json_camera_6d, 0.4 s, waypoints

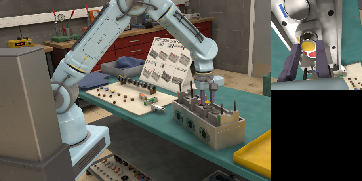R 262 41 1079, 9 94 32, -93 19 -30, 29. Base. Camera 535, -9 -94 -32
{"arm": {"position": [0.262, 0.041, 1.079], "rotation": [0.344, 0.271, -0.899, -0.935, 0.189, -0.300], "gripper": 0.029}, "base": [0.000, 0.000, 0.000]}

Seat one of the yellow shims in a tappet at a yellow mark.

{"arm": {"position": [0.262, 0.048, 1.081], "rotation": [0.339, 0.271, -0.901, -0.936, 0.190, -0.295], "gripper": 0.000}, "base": [0.000, 0.000, 0.000]}
